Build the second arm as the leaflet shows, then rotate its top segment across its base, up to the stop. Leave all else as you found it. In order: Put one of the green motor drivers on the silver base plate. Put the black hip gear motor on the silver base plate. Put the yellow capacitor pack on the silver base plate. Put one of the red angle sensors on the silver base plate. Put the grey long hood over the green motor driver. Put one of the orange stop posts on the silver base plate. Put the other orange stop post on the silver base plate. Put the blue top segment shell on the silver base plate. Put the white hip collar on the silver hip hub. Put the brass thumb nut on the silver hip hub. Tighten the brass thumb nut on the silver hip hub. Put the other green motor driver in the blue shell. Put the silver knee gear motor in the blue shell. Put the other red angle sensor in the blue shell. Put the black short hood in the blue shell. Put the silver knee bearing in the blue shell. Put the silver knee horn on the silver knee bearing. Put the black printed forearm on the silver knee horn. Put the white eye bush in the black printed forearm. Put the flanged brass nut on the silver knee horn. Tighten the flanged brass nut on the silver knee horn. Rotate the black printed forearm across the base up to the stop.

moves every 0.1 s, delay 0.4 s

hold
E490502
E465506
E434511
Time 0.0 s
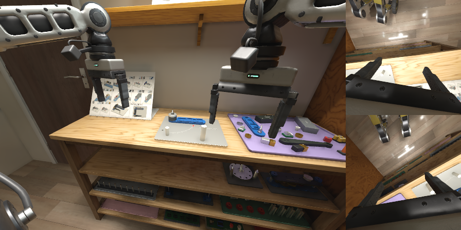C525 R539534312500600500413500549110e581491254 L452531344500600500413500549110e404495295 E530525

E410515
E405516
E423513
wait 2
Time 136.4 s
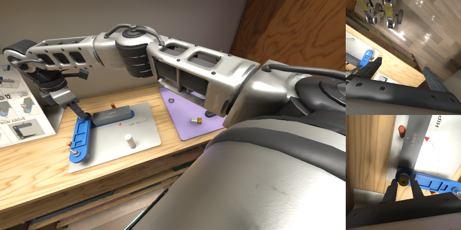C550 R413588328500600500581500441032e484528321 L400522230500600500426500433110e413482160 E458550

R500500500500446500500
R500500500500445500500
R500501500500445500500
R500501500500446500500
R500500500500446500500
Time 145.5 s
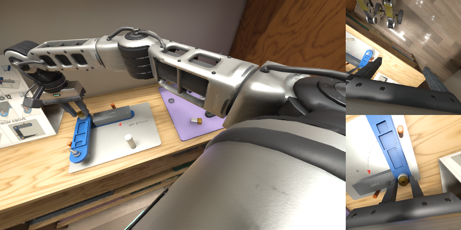C550 R413588328500600500405500468032e485529321 L400522230500600500426500433110e413482160 E458550

R500500500500468500500
R500500500500488500500
hold
hold
R500500500500500500467
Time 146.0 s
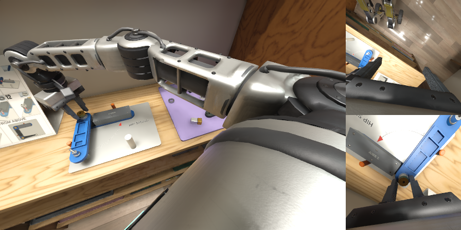C550 R413588328500600500470500404032e484529321 L400522230500600500426500433110e413482160 E458550

hold
hold
hold
R500500500500504500500
R500500500500523500500
R500500500500543500500
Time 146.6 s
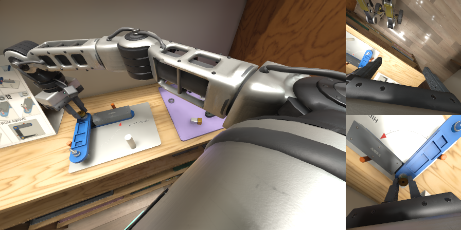C550 R413588328500600500475500403024e484529321 L400522230500600500426500433110e413482160 E458550

R500500500500552500500
R500500500500554500500
R500500500500554500500
R500500500500554500500
R500500500500554500500
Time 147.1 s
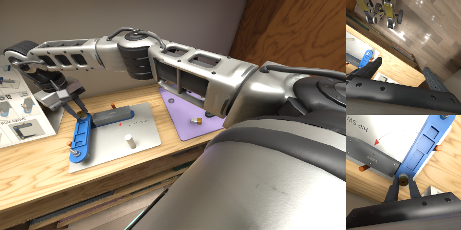C550 R413588328500600500438500422024e484529321 L400522230500600500426500433110e413482160 E458550

R500500500500554500500
R500500500500554500500
R500499500500555500500
R500499500500555500500
R500499500500554500500
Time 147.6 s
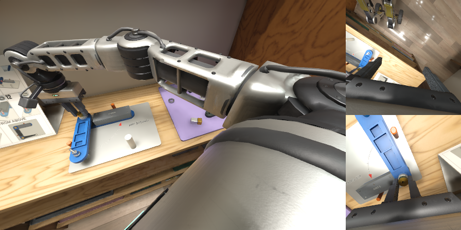C550 R413588328500600500401500510024e484529321 L400522230500600500426500433110e413482160 E458550

R500499500500554500500
R500499500500554500500
R500499500500554500500
R500499500500554500500
R500499500500555500500
